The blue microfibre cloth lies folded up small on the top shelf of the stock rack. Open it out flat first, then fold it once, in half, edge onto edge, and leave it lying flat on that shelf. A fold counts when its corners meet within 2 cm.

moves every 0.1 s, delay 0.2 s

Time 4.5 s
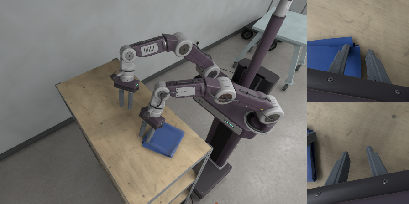C549 R463687403489593464408504540035e531627450 L487704368470591471429500571021e571645391

L503497501
R503499499 L509490502502502502500
R504499497 L517483503505503503500
R507500493501501500500 L527475504507504504500
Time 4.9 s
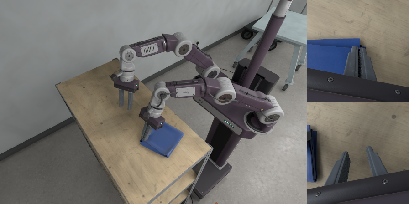C549 R463687403489593464408504540035e531627450 L487703369470591471430499571004e573642391

R511502489 L534472505509505505500
R515504483502502499500 L540475507512507506500
R518506476503503499500 L543481508513508506500
R522509468504504499500 L543487508513508507500
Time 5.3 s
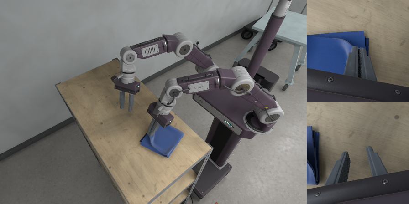C549 R465688399489593466409504541035e532627447 L497693371461591483435487575003e590623388

R525511463505505499500 L539491507512507507500
R527511461505505499500 L532495505509506505500
R527511461505505499500 L524497504507505503500
R526511463505504499500 L516499504505503503500
